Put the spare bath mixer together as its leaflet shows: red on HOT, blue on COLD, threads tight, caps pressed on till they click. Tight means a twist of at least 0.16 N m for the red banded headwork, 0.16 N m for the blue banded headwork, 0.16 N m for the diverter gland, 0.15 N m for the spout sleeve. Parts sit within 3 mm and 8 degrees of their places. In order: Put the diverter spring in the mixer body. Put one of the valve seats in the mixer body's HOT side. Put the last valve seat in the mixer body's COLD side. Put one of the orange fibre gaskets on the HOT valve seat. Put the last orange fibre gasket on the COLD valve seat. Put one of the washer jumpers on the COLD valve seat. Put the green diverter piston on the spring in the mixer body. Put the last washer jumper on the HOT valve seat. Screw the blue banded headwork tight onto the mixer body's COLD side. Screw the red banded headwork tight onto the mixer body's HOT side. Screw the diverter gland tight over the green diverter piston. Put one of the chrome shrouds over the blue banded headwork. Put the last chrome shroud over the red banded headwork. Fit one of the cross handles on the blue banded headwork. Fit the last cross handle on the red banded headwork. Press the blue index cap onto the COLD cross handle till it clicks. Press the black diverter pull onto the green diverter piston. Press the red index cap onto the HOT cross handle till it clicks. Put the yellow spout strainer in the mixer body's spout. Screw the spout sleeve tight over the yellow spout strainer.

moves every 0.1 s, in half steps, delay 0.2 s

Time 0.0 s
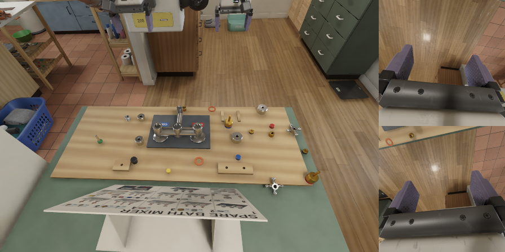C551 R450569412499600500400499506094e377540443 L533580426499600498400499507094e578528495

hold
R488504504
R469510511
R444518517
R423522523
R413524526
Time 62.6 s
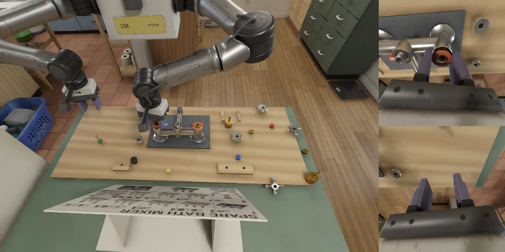C551 R400623378499600500401499488040e322563398 L462633360499600499405499532034e539564377

L500508500
L500506500
L500506500
hold
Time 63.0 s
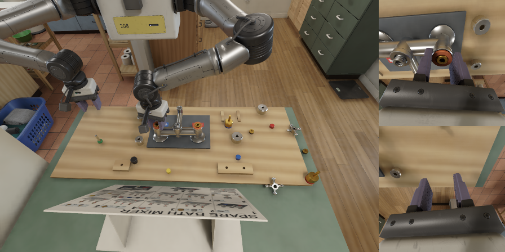C551 R400623378499600500401499488040e322563398 L462635359499600499405499532034e538565377

hold
L500502500500500500514
L500502500500500500510
hold
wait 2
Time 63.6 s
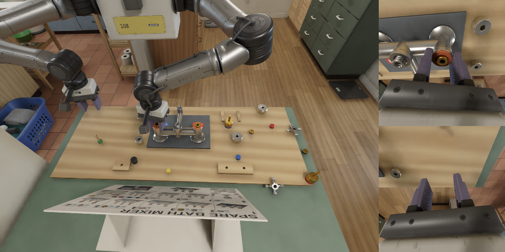C551 R400623378499600500401499488040e322563398 L462635359499600499405499532034e538566377

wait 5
L500498500
L499492502
L499482502
L502470501
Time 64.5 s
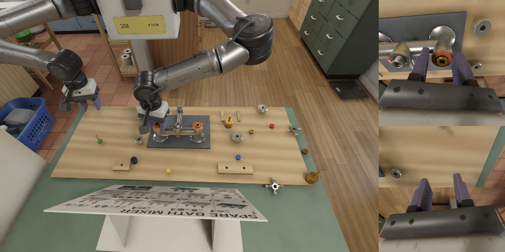C551 R400623378499600500401499488040e322563398 L462636359499600499405499532044e538566377

L504458500
L520450498
L539446499
R500502494 L560448501
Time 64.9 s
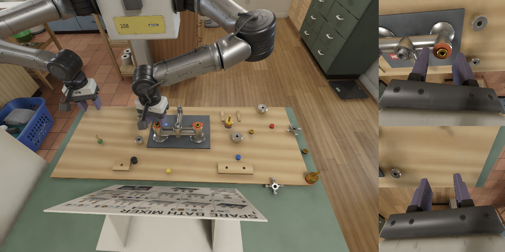C551 R400623378499600500401499488040e322563398 L463629360499600498405499532044e539563378

R501504487 L576456504e568468539
R500506480 L588466502
R501510472 L592476502
R499516465 L594486503
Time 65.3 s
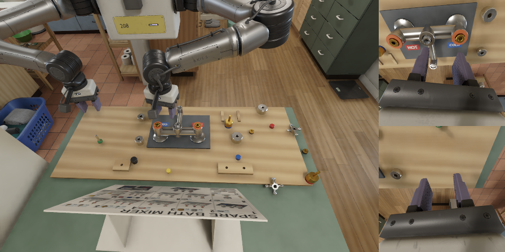C551 R400624377499600501401499488040e323563398 L475618360499600498405499532044e551556384

R499516461 L592490502
R498524458 L592496502
R498530458 L594500503
R500538463 L594504503
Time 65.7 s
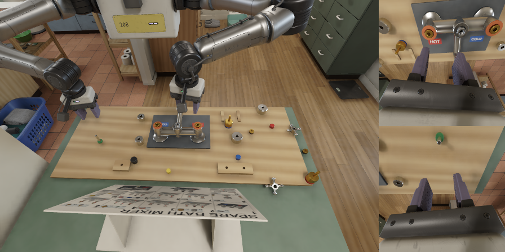C551 R400627370499600501401499488040e325564396 L495614360499600499405499532044e567555396

R502542468 L594508503
R501544477498502499500 L592516504
R501544483 L591524505
R500544489 L587532504
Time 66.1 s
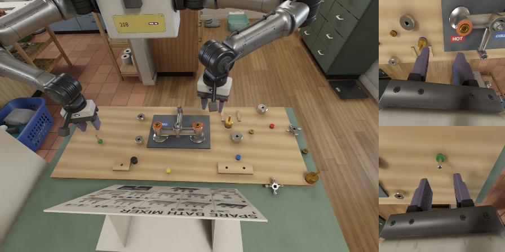C551 R399635362499600501401499488040e328569394 L515615361499600499405499532044e580557411

R502540494 L586538501
R502536496 L582546500
R501528498 L578554500
R500520500 L569564501
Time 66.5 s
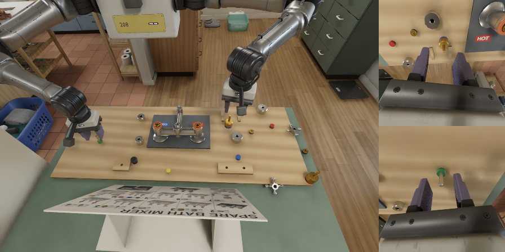C551 R400644359500600500401500489040e330574393 L535622362499600499405499532044e587560424

R500514500 L558570502
L540568502e503510503
Re501498498 L526564500e498508490
R498498499 L513552499
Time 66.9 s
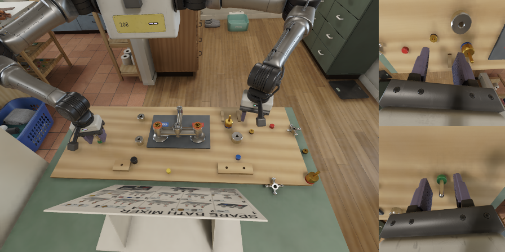C551 R400649359500600500401500489040e331577393 L550635362499600499405499532044e589564430

L504544500
L502532501
L501520503
hold
